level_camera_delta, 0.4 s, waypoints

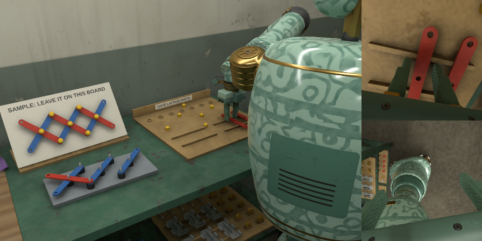R 705 296 908, 0 100 0, 82 0 -57, 110. L 190 594 1294, 0 100 0, 83 0 56, 32. Base. Camera 628, -1 42 91, 100 3 0

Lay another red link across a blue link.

R500500500 L499504500500500500500
